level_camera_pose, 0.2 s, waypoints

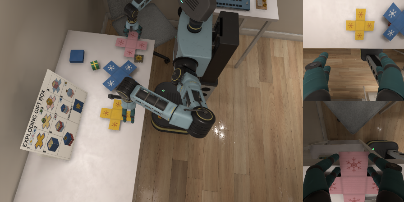R -98 1298 1014, 0 100 1, 99 0 -14, 66, tips 19 -40 131, 19 42 131, -19 43 131, -19 -41 131. L -75 1021 370, 0 100 0, 12 0 99, 112, tips 19 66 131, 19 -66 131, -19 -66 131, -19 66 131. Base. Camera 2118, 2 93 37, 100 -2 0
R476824503500600501599500486066t500500500i500500500m500500500r500500500 L481755342500600500512500599112t500500500i500500500m500500500r500500500 B500500500

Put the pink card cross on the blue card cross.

R476824503500600501599500486061t500503500i500495500m500495500r500504500
